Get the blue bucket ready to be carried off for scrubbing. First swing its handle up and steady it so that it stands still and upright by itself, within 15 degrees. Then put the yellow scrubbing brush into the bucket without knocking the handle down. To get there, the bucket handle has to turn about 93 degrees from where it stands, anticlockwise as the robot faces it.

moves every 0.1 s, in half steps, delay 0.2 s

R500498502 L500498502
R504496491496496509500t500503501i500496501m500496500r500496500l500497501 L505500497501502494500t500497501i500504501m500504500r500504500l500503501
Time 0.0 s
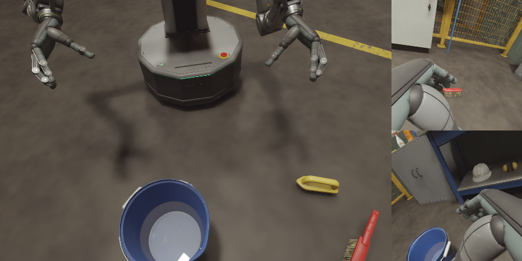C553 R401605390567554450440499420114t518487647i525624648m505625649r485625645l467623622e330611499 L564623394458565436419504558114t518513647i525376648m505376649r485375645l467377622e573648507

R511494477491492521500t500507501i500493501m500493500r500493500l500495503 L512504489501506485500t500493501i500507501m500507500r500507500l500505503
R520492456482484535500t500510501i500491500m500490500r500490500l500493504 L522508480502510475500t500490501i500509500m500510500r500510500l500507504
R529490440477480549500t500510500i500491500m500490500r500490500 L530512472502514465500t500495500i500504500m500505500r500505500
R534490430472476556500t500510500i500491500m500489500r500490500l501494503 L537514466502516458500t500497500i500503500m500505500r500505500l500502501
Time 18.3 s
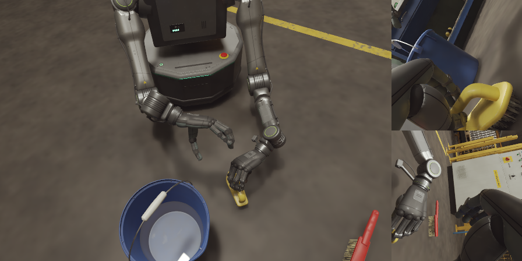C553 R503673356536569437593475525094t518500648i525612649m505611649r485612645l467613627e433692438 L526732349478577440587543523018t518462647i525426649m505426649r485432645l468430630e563704467

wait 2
L500498502t501489498i500507498m501504499
L501494504t500496499i500503499m500501499
L505484511t500500499i500499500m500499500
L507468519t500500499r500499500l500499500
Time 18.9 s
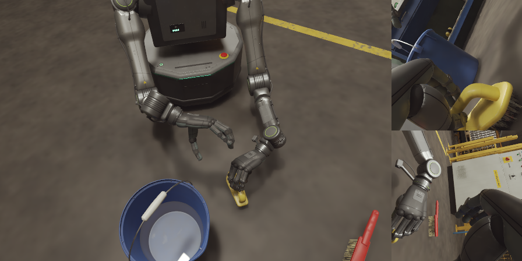C553 R503673356536569437593475525094t518500648i525612649m505611649r485612645l467613627e433692438 L526732349478577439587543523019t518463648i525426649m505426649r485432645l468430630e563704467

L509440531t500500499i500499500m500499500r500498500l500498500
L512416540t500501500i500499500m500499500r500498500l500498500
L518398549498500499500t500502500i500497500m500497500r500496500l500496500
L529394559497500497500t500506501i500493500m500493500r500492500l500492500
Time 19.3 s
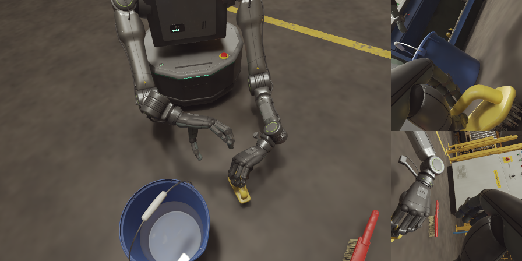C553 R503673356536569437593475525094t518500648i525612649m505611649r485612645l467613627e433692438 L528725353478577439587543523023t518465647i525424649m505425649r485431645l468428630e565706470

L551416574494498491500t500510501i500490500m500490500r500486500l499486500
R500502500 L571442588491498488500t500512501i500489500m500489500r500488500l499484500
R510520500505498503500 L585476597489496482500t500512500i500489500m500489500r500487500l500485500
R524546496512496505500 L594502599487496481500t500511500i500489500m500489500r500486500l500486500
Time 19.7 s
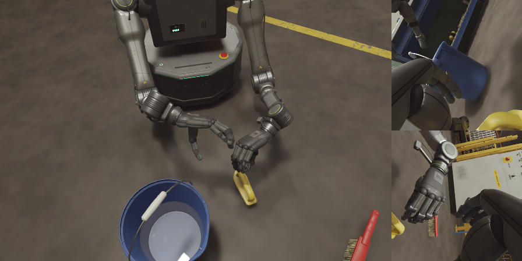C553 R503673356536569437593475525094t518500648i525612649m505611649r485612645l467613627e433692438 L534711363482575437589540523043t518475648i525414649m505414649r485417645l467414630e572708477

R540574494518494508500 L595520596487496479500t500510500i500490500m500490500r500486500l500489500
R550596494521494511500 L596534592487496479500
R556608495523494511500 L585536580489496480500
R557614497524494513500 L570532567491498482500
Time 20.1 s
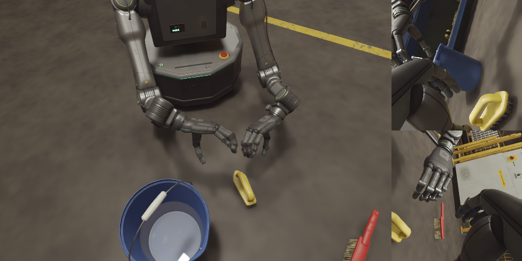C553 R508683355535575443594476526094t518500648i525612649m505611649r485612645l467613627e436691438 L549712378491572431592532522068t517487648i525401649m505401649r485401645l467398630e583712493

R557614498521494511500 L545520543
R555612499519496512500 L525510525
R550600502516498508500
R540582505512500507500
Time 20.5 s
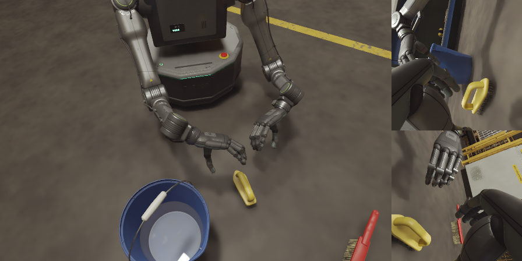C553 R516701355531583454594479526094t518500648i525612649m505611649r485612645l467613627e443689439 L558717386497570429594526522070t517488648i525401649m505401649r485400645l467398630e590713504

R526554504507500504500
hold
hold
R500500502
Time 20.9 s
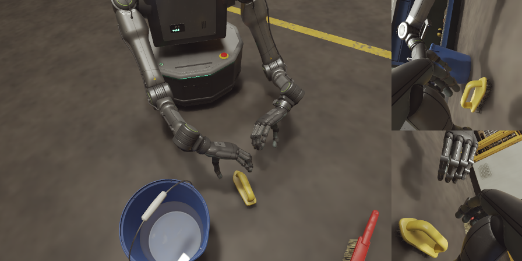C553 R521712356528587459595481525094t518500648i525612649m505611649r485612645l467613627e447688439 L559717386498570429594526522070t517488648i525401649m505401649r485400645l467398630e590713505

hold
hold
R522510497500496500500t500504500i500496500m500496500r500497500l500497501
R542526494500492500500t500508500i500492500m500493500r500493500l500494502
R555546489500490500500t500510500i500489500m500490500r500490500l500492502
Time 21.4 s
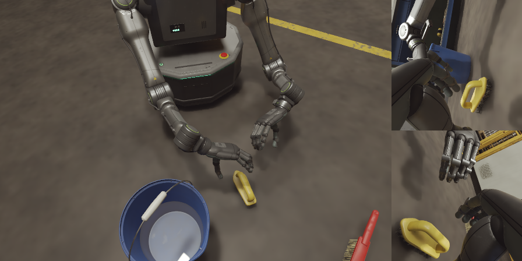C553 R522712356528587459595481525094t518500648i525611649m505611649r485612645l467613627e447688440 L559717386498570429594526522070t517488648i525401649m505401649r485400645l467398630e590713505

R554562485t500511500i500489500m500489500r500490500l500491501
R540572480t500511500i500490500m500489500r500490500l500490501
R527574477498498499500t500511500i500490500m500489500r500490500l500490500
R517566477t500510500i500490500m500489500r500489500l500490500
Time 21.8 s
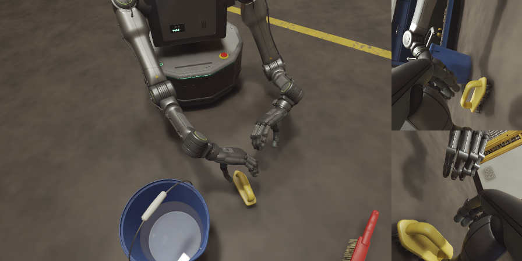C553 R530720354530587461594481529069t518512648i525598649m505599649r485600645l467601630e451683437 L559717386498570429594526522070t517488648i525401649m505401649r485400645l467398630e590713504

R512554481t500509500i500489500m500489500r500489500l500490500
R507534488t500509500i500489500m500490500r500489500l500490500
R504516493t500509500i500489500m500490500r500489500l500489500
R501504498500500500500t500510500i500489500m500490500r500490500l500489500
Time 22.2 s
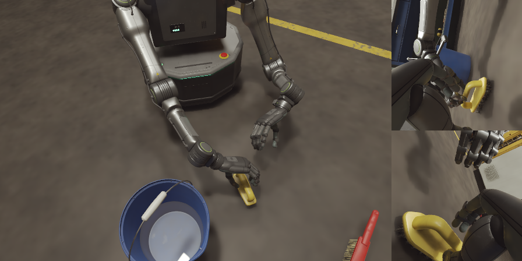C553 R533731350530587460593481530039t518526648i525583649m505583649r485585645l467586630e454675432 L559717386498570429594526522070t517488648i525401649m505401649r485400645l467398630e590713504

Rt500510500i500495500m500495500r500495500l500495500
Rt500499500i500500499m500501500r500495500l500496500
Rt500502498i500499499m500500499
Rt501508497i500494498m500498499
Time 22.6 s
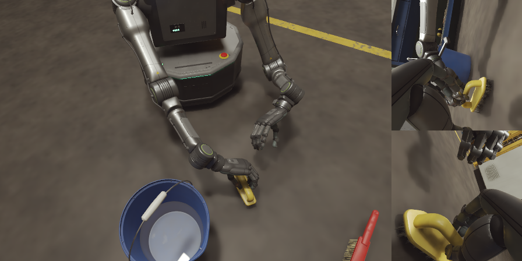C553 R533731350530587460593481530024t518534648i525575649m505576649r485576645l467577630e454674431 L559717386498570429594526522070t517488648i525401649m505401649r485400645l467398630e590713504

Rt501513496i500493498m500497499
Rt501511497
Rt501512497i499492498m500495499r500498500l500498500
R499492502
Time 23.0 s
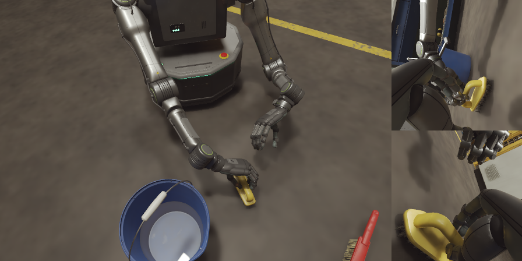C553 R533732350530587461593481530022t518536647i525575649m505576649r485573645l467575630e454674431 L559717386498570429594526522070t517488648i525401649m505401649r485400645l467398630e590713505

R499476502r500498500
R497454503t501512497i500491498m500495498r500498500l501498500
R490426502
R483404504
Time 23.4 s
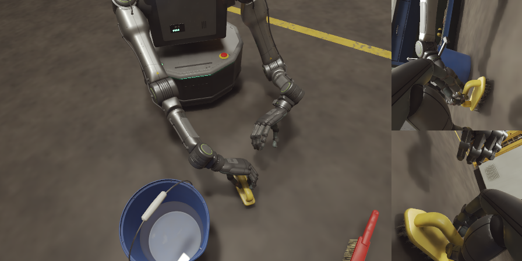C553 R533729350530587460593481530021t518536647i525574649m504575649r485570645l467573630e454675432 L559717386498570429594526522070t517488648i525401649m505401649r485400645l467398630e590713504

R469398508
R463404509
R471430507t500514497i499490497r500499500
R481458505
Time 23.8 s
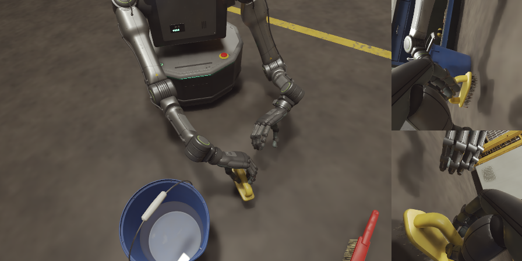C553 R530715351531586460593481530021t518536647i525574649m504575648r485569645l468572630e451679433 L559717386497570429594526522070t517488648i525401649m505401649r485400645l467398630e590713505

R492482502
hold
hold
hold
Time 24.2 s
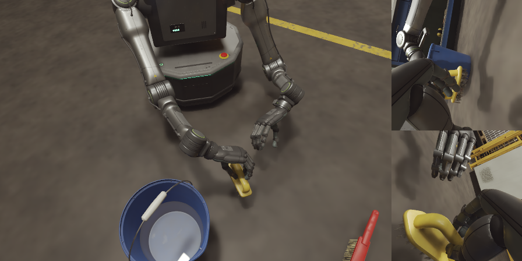C553 R527710351530587460593481530021t518536648i525574649m504575648r485568645l468572630e450680433 L559717386498570429594526522070t517488648i525401649m505401649r485400645l467398630e590713505

hold
hold
R500496498
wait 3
R475474508501506496500
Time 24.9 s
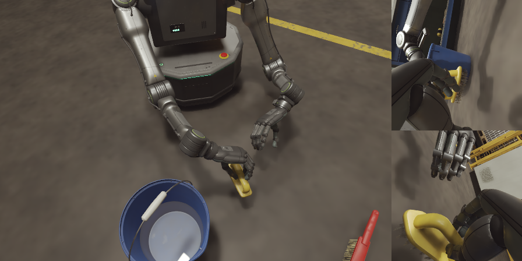C553 R527710351530587461593481530021t518536648i525574649m504575648r485568645l468572630e450679433 L559717386498570429594526522070t517488648i525401649m505401649r485400645l467398630e590713504

R452450514500512490500
R423424523501518485500
R408408528500522484500
R397398533502526481500
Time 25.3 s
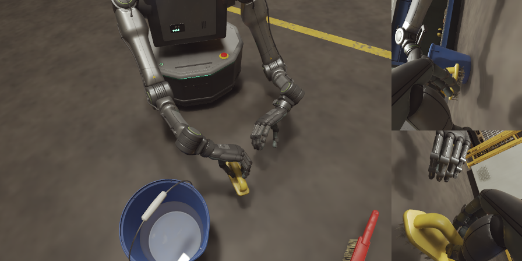C553 R522705352532585459594477526021t518536648i525574649m504575648r485568645l468572630e446684435 L559717386497570429594526522070t517488648i525401649m505401649r485400645l467398630e590713504

R391394533502530481500
R389392533504530481500
R386394532505532480500
R388396529505532480500
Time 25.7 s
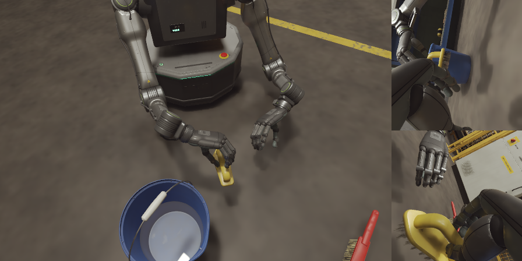C553 R506689357534582454594468511021t518536648i525574649m504575648r485568645l468572630e435693440 L559717386497570429594526522070t517488648i525401649m505401649r485400645l467398630e591713505

R391402524507532480500
R393406516507532480500
R393412509509532479500
R392416497509532477500
